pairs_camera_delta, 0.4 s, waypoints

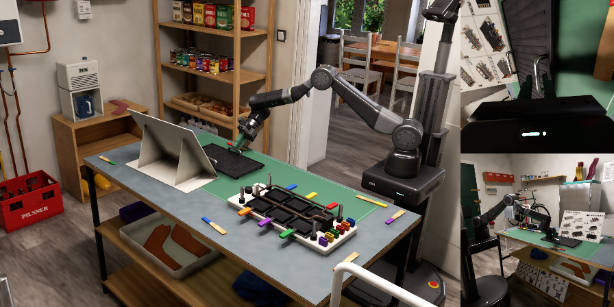R 31 -34 2115, -55 80 -24, 45 52 72, 20. Base. Camera 875, 1 -92 -40

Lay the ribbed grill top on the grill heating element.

position x=-13 y=+19 z=-6 | base forward=+0 left=+0 turn_left=+0.0
